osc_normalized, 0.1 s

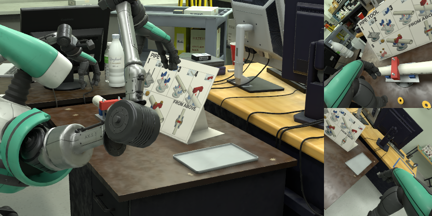R 429 -285 385, 0 0 -100, 100 0 0, 96, tips 15 -12 123, 21 106 124, 4 106 125, -13 107 122, -28 104 102. L 593 287 201, 0 0 -100, -95 -31 0, 51, tips 15 -14 124, 23 -80 126, 6 -80 125, -10 -41 66, -22 -39 60. Base. Camera -452 -1378 700, 62 73 -29, 77 -64 0

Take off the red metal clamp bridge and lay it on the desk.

[0.000, 0.000, 0.000, 0.000, 0.000, 0.000, -1.00, 0.000, 0.000, 0.000, 0.000, 0.000, 0.000, 0.000, 0.000, 0.000, 0.000, 0.000, 0.000, 0.000, 0.000, 0.000, 0.069, -0.033, 0.025, 0.002, 0.003, -0.106, -0.25, 0.000, 0.009, 0.000, 0.000, -0.010, 0.000, 0.000, -0.012, 0.000, 0.000, 0.000, 0.000, 0.000, 0.000, 0.000, 0.000, 0.000, 0.000]
